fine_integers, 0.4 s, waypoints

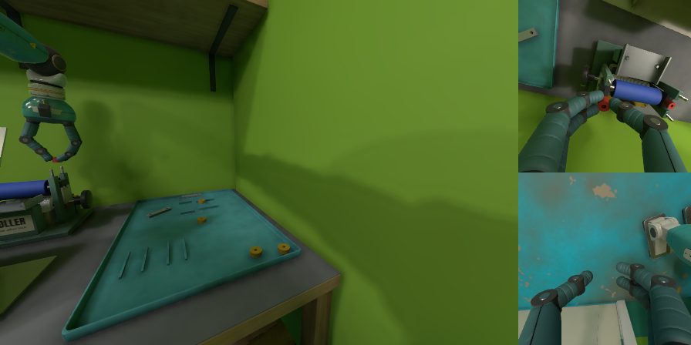R -83 -337 346, 0 0 -100, 34 94 0, 33, tips 0 -26 146, 12 24 147, -12 24 147. L 100 789 1002, -8 9 -99, -99 7 8, 9, tips 0 14 145, 12 -9 145, -12 -14 147. Base. Head 46 11. Camera 170 67 1047, 68 71 -19, 72 -70 0
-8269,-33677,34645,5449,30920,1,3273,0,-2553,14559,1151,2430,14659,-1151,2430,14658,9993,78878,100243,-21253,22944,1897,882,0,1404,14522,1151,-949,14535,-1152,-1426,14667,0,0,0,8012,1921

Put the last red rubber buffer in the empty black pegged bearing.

-8293,-33642,34668,5453,30927,-1,3319,0,-2580,14566,1151,2447,14706,-1151,2447,14706,9521,78818,99801,-21410,22878,1934,0,0,819,14310,1152,-818,14439,-1152,-742,14446,-13,3,-1,8012,1907
